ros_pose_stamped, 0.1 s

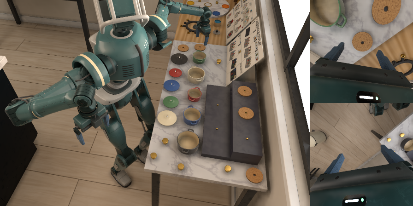R 275 -381 350, 0 0 -100, 0 100 0, 110. L 13 729 75, 0 -1 -100, -92 38 -1, 98. Base. Camera 856 -675 1216, -45 49 -75, 73 68 1
right_pose: {position: {x: 0.2747, y: -0.3813, z: 0.3496}, orientation: {x: 0.000, y: -1.000, z: 0.000, w: 0.000}}
right_gripper: {position: 0.1100}
left_pose: {position: {x: 0.0127, y: 0.7291, z: 0.0748}, orientation: {x: 0.555, y: -0.832, z: 0.004, w: 0.001}}
left_gripper: {position: 0.0975}
base: {forward: 0.0000, left: 0.0000, turn_left: 0.000}

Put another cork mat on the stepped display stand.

right_pose: {position: {x: 0.2748, y: -0.3813, z: 0.3495}, orientation: {x: 0.000, y: -1.000, z: 0.000, w: 0.000}}
left_pose: {position: {x: 0.0125, y: 0.7304, z: 0.0538}, orientation: {x: 0.555, y: -0.832, z: -0.001, w: -0.001}}
base: {forward: 0.0000, left: 0.0001, turn_left: 0.000}
